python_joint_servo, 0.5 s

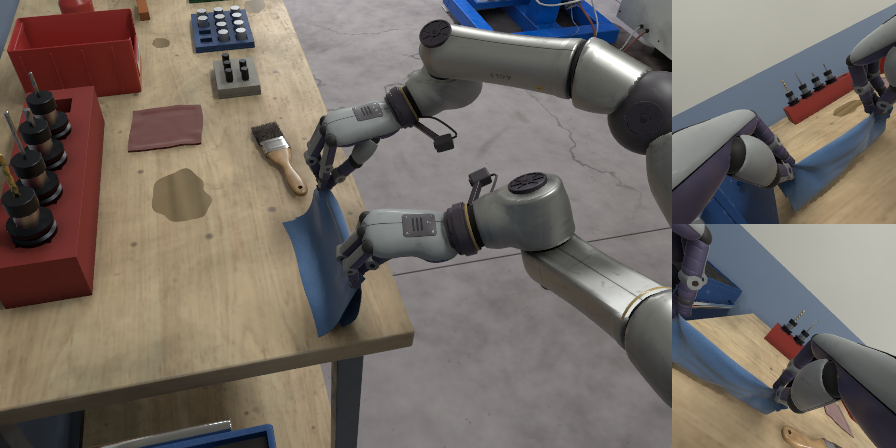R joints 27 33 58 42 49 -82, 631 -476 994, 39 12 -91, 81 42 40, 0, tips 17 45 137, 23 57 139, 6 54 137, -12 52 134. L joints -60 71 63 -82 65 118, 551 -310 994, 46 -5 -89, -86 -26 -43, 0, tips 17 -43 138, 23 -57 139, 6 -55 138, -12 -53 134. Camera 475 243 1607, 14 -71 -69, -98 -20 1
right.servo_j([0.474, 0.581, 1.016, 0.738, 0.862, -1.439])
right.gripper.move(0.000)
right.move_thumb(0.017, 0.045, 0.137)
right.move_index(0.023, 0.057, 0.139)
right.move_middle(0.006, 0.054, 0.137)
right.move_ring(-0.012, 0.052, 0.134)
left.servo_j([-1.046, 1.238, 1.098, -1.438, 1.133, 2.068])
left.gripper.move(0.000)
left.move_thumb(0.017, -0.043, 0.138)
left.move_index(0.023, -0.057, 0.139)
left.move_middle(0.006, -0.055, 0.138)
left.move_ring(-0.012, -0.053, 0.134)

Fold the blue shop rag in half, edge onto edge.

right.servo_j([0.341, 0.660, 0.846, 0.650, 0.800, -1.281])
right.move_thumb(0.022, 0.086, 0.114)
right.move_index(0.021, 0.030, 0.126)
right.move_middle(0.005, 0.044, 0.131)
right.move_ring(-0.011, 0.053, 0.134)
left.servo_j([-0.956, 1.257, 0.924, -1.459, 1.140, 1.923])
left.move_thumb(0.019, -0.067, 0.129)
left.move_index(0.022, -0.042, 0.133)
left.move_middle(0.005, -0.049, 0.135)
